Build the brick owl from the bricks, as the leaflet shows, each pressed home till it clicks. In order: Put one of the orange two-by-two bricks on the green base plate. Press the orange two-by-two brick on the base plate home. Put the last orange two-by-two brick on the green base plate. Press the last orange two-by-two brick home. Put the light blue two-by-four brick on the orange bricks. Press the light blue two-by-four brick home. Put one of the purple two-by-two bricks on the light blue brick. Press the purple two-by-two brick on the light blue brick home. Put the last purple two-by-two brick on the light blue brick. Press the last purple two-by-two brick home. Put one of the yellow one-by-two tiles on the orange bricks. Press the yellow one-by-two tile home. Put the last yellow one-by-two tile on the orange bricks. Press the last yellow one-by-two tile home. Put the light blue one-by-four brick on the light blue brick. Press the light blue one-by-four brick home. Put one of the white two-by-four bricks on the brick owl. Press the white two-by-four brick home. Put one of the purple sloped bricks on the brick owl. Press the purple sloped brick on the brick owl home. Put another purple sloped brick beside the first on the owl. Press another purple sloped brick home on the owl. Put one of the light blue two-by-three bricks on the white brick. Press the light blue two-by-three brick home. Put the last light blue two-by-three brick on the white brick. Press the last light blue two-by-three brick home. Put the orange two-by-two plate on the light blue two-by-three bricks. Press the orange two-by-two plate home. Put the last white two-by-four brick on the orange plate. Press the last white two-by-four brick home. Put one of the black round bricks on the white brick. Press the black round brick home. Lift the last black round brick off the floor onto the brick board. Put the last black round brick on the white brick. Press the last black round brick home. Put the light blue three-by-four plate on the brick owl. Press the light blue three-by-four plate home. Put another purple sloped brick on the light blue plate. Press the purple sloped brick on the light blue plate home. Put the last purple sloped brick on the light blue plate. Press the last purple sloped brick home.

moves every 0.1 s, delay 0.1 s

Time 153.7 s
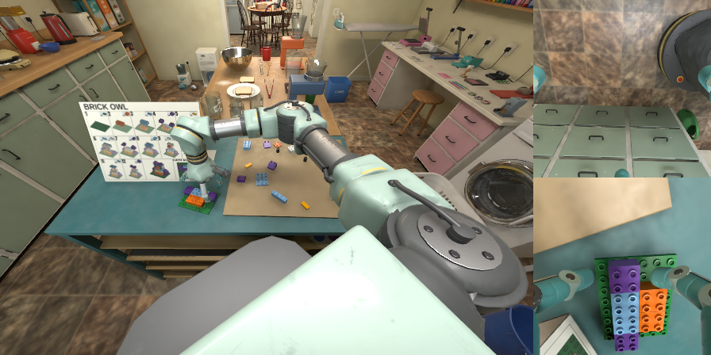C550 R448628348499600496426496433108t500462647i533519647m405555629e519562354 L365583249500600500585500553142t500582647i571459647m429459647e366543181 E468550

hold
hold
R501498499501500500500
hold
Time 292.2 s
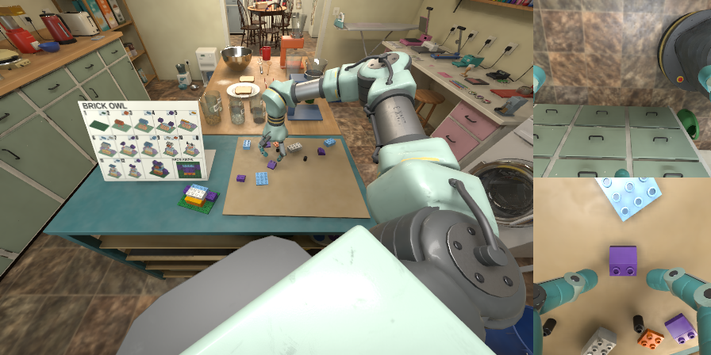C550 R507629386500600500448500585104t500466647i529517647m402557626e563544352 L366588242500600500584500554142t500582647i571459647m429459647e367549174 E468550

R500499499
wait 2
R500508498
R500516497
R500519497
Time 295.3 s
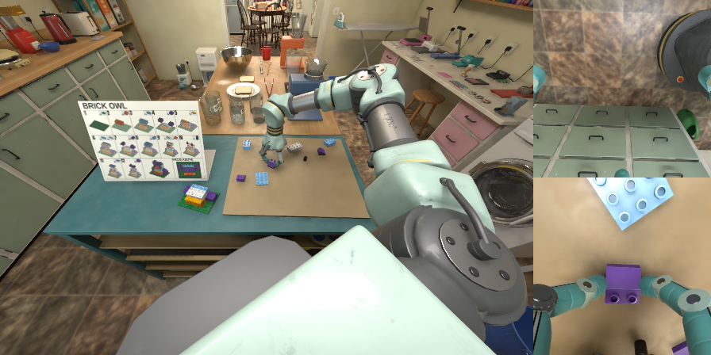C550 R506639386500600500448501585091t500477646i518515649m402557626e561549352 L366588242500600500584500554142t500582647i571459647m429459647e367549175 E468550

R501480499
R501478499
R501478498
R501483499
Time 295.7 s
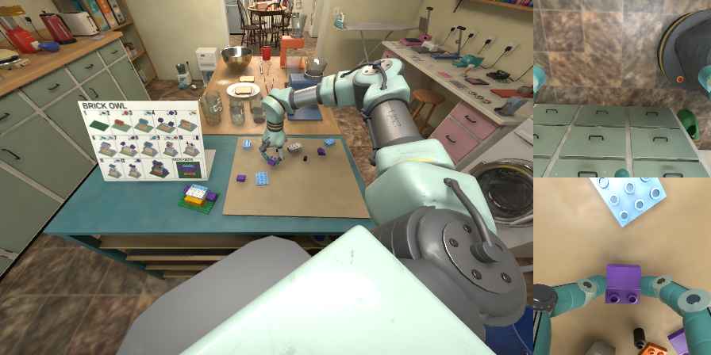C550 R506633386500600500448500585091t500477646i518515649m402557626e562546352 L366588242500600500584500554142t500582647i571459647m429459647e367549174 E468550

hold
R501495499
hold
hold
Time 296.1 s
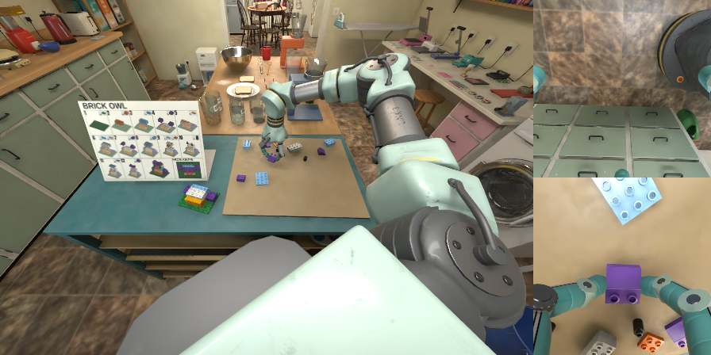C550 R506630386500600500448501585091t500477646i518515649m402557626e563545352 L366588242500600500584500554142t500582647i571459647m429459647e367549175 E468550

hold
R494496497501503500500
R487494493501506500500
R477490489501510500500
R471488485501513500500
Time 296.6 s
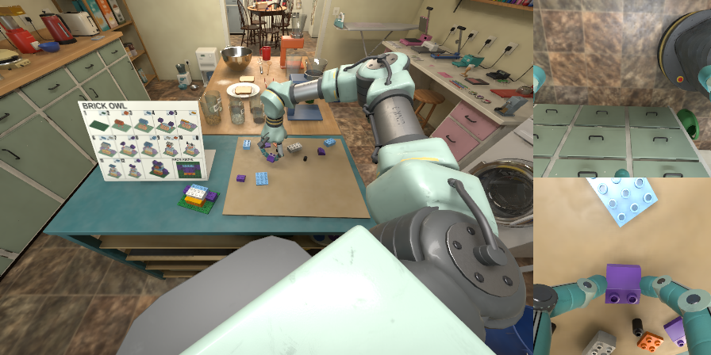C550 R504629385500600500451500587091t500477646i518515649m402557626e561544352 L366588242500600500584500554142t500582647i571459647m429459647e366549174 E468550

R463485481501517501500
R458484478501519501500
R454486477502521501500
R452489477502522500500
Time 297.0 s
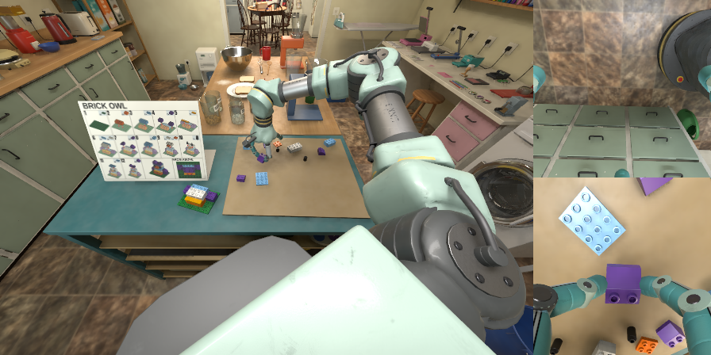C550 R492625379500600501467499595091t500477646i518515649m402557626e553542353 L366588242500600500584500554142t500582647i571459647m429459647e367549174 E468550

R451493477502523500500
R451496476501523501500
R451498475501523501500
R452499475502522501500e453499497
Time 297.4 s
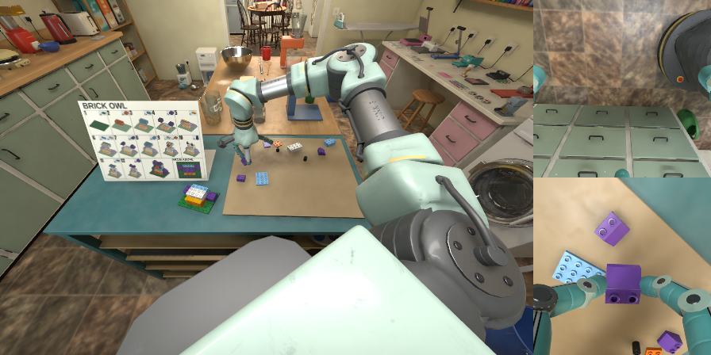C550 R477623372500600503491497600091t500477646i518515649m402557626e540541353 L366588242500600500584500554142t500582647i571459647m429459647e367549175 E468550

R452499476502522501500
R452498476502522501500
R452498477502523501500
R451499477502523501500
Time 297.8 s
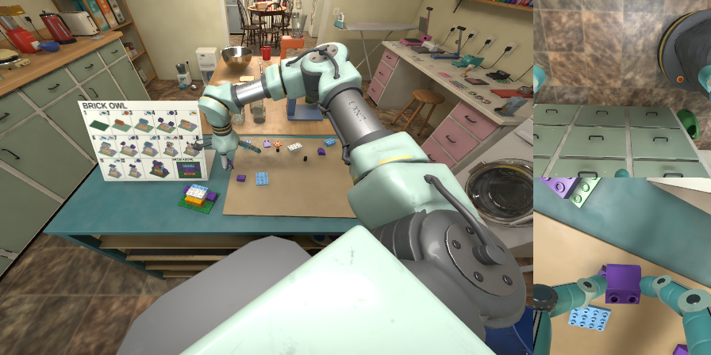C550 R462623364501600505516495599091t500477646i518515649m402557626e526541351 L366588242500600500584500554142t500582647i571459647m429459647e367549174 E468550

R451499477502523501500
R451499476502522501500
R452499476502522501500
R452499475502522501500
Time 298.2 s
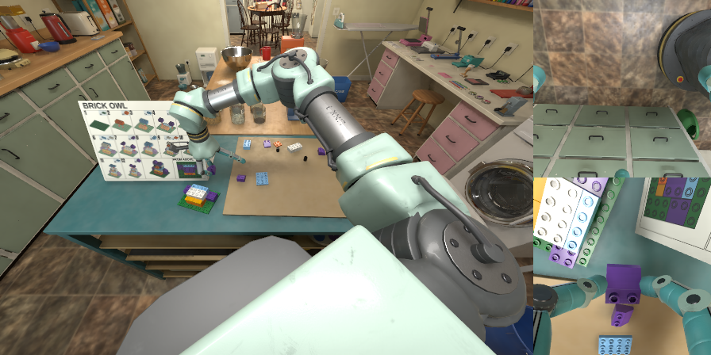C550 R446623357502600507539493592091t500477646i518515649m402557626e510543347 L366588242500600500584500554142t500582647i571459647m429459647e367549175 E468550

R453500476501523501500
R455502478501522501500
R465510483501517501500
R477518488501511500500
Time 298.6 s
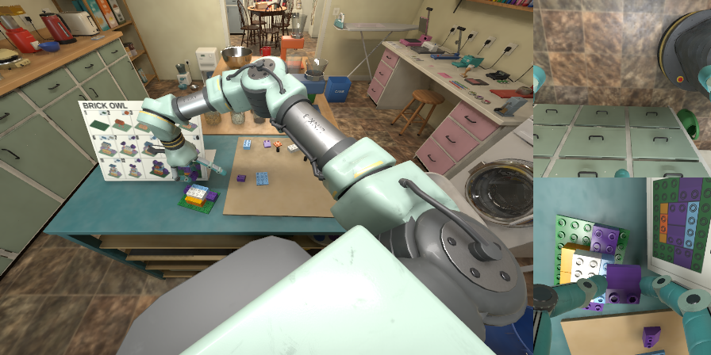C550 R431622351503600507562492578091t500477646i518515649m402557626e496544340 L364586244500600500585500553142t500582647i571459647m429459647e365547177 E468550

R489523494
R496522497
R500515499
R501508499
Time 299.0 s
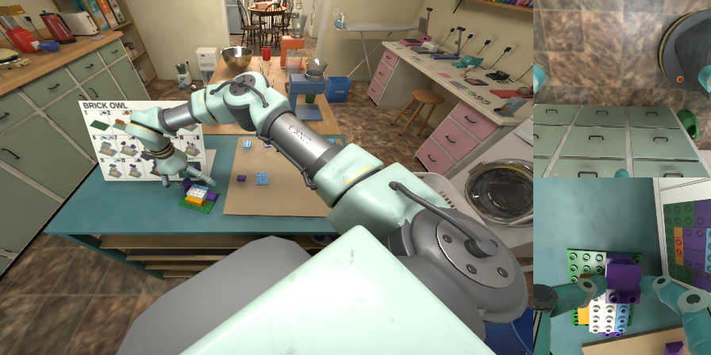C550 R427628349504600507567492574091t500477646i518515649m402557626e492549338 L365586245500600500585500553142t500582647i571459647m429459647e365547177 E468550

hold
hold
hold
hold
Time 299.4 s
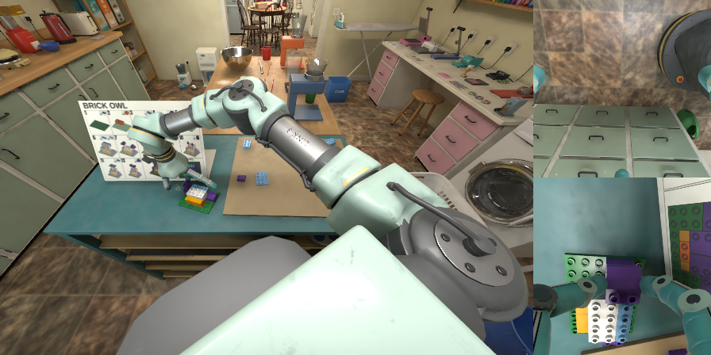C550 R426630349504600508567492574091t500477646i518515649m402557626e492550337 L365586245500600500585500553142t500582647i571459647m429459647e365547177 E468550

hold
hold
R503498500
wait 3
R503500499
R504501498500501500500
